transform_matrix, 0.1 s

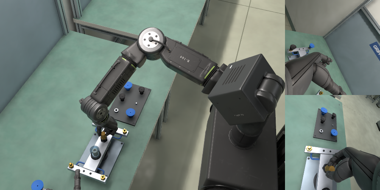R 503 -110 925, 27 30 -92, -62 -67 -40, 14, tips 13 26 104, 20 49 105, 5 55 105, -8 34 53, -17 33 48. L 501 180 1135, 63 -77 -6, -69 -60 41, 81, tips 13 10 103, 18 -89 104, 3 -89 105, -11 -90 102, -24 -88 86. Base. Camera 219 430 1942, 14 -59 -79, -97 -24 1
right matrix: 0.733 -0.625 0.270 0.503 -0.680 -0.669 0.300 -0.110 -0.007 -0.403 -0.915 0.925; gripper: 0.014; thumb: 0.013 0.026 0.104; index: 0.020 0.049 0.105; middle: 0.005 0.055 0.105; ring: -0.008 0.034 0.053; little: -0.017 0.033 0.048
left matrix: 0.351 -0.691 0.632 0.501 0.219 -0.596 -0.773 0.180 0.910 0.410 -0.058 1.135; gripper: 0.081; thumb: 0.013 0.010 0.103; index: 0.018 -0.089 0.104; middle: 0.003 -0.089 0.105; ring: -0.011 -0.090 0.102; little: -0.024 -0.088 0.086
base: 0.000 0.000 0.000

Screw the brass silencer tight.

right matrix: 0.443 -0.820 0.362 0.502 -0.896 -0.404 0.184 -0.110 -0.004 -0.406 -0.914 0.924; gripper: 0.000; thumb: 0.015 0.049 0.095; index: 0.019 0.042 0.102; middle: 0.005 0.043 0.100; ring: -0.008 0.034 0.051; little: -0.017 0.033 0.046
left matrix: 0.349 -0.692 0.632 0.501 0.218 -0.596 -0.773 0.180 0.911 0.408 -0.057 1.135
